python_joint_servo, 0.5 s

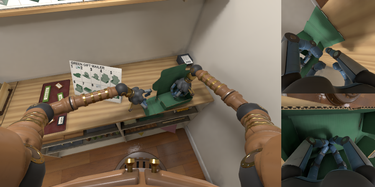R joints 53 53 -92 71 75 -78 -46, 672 -287 20, -14 31 -94, 43 87 22, 10, tips 0 -11 175, 18 0 178, 0 19 178, -14 3 175. L joints 51 51 -112 105 49 -47 -2, 594 -24 71, 23 -54 -81, -33 74 -59, 15, tips 0 0 179, 34 0 132, 0 -34 132, -34 0 132. Torso joints 542. Base. Head 1 57. Camera 103 1 922, 54 1 -84, 2 -100 0
right.servo_j([0.917, 0.928, -1.602, 1.241, 1.311, -1.368, -0.810])
right.gripper.move(0.010)
right.move_thumb(0.000, -0.011, 0.175)
right.move_index(0.018, 0.000, 0.178)
right.move_middle(0.000, 0.019, 0.178)
right.move_ring(-0.014, 0.003, 0.175)
left.servo_j([0.893, 0.898, -1.955, 1.832, 0.848, -0.820, -0.039])
left.gripper.move(0.015)
left.move_thumb(0.000, 0.000, 0.179)
left.move_index(0.034, 0.000, 0.132)
left.move_middle(0.000, -0.034, 0.132)
left.move_ring(-0.034, 0.000, 0.132)
torso.move(0.542)
base.move(0.000, 0.000, 0.000)
head.move(0.020, 0.999)

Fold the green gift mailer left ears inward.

right.servo_j([0.854, 0.934, -1.592, 1.163, 1.332, -1.398, -0.810])
right.gripper.move(0.030)
right.move_thumb(0.000, -0.030, 0.184)
right.move_index(0.019, 0.000, 0.178)
right.move_middle(0.000, 0.019, 0.179)
right.move_ring(-0.027, -0.004, 0.183)
left.servo_j([0.893, 0.898, -1.954, 1.836, 0.846, -0.821, -0.037])
left.move_thumb(0.000, -0.001, 0.178)
left.move_middle(0.001, -0.034, 0.132)
torso.move(0.540)
